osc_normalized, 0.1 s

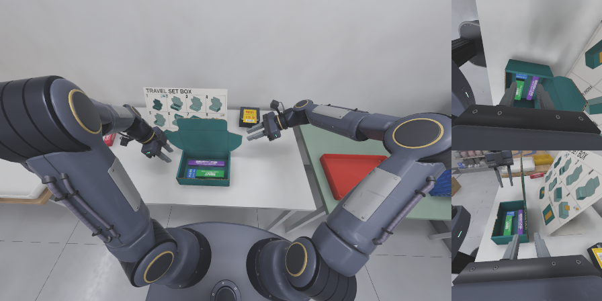R 514 -50 204, -5 82 -57, 100 6 0, 30. L 403 285 160, 7 -31 -95, 99 16 2, 41. Base. Camera 46 7 710, 59 6 -80, 10 -99 0

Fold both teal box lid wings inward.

[0.000, 0.000, 0.000, 0.000, 0.000, 0.000, 0.45, 0.012, 0.068, 0.028, -0.100, -0.015, 0.032, 0.30, 0.000, 0.000, 0.000]
